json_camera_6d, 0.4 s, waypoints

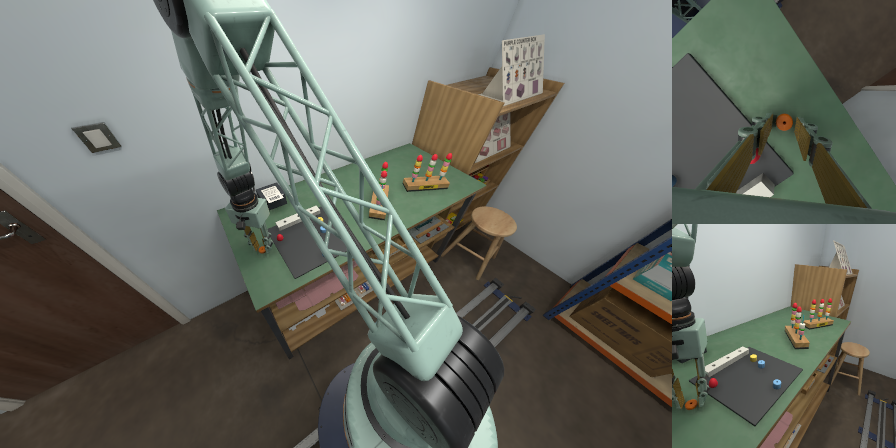R -317 94 956, 0 70 72, -98 -16 15, 46. Camera 785, 0 -69 -72
{"arm": {"position": [-0.317, 0.094, 0.956], "rotation": [-0.222, 0.700, -0.679, -0.975, -0.160, 0.153], "gripper": 0.046}}

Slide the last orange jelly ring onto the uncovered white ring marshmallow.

{"arm": {"position": [-0.318, 0.097, 0.960], "rotation": [-0.222, 0.701, -0.678, -0.975, -0.161, 0.152], "gripper": 0.046}}
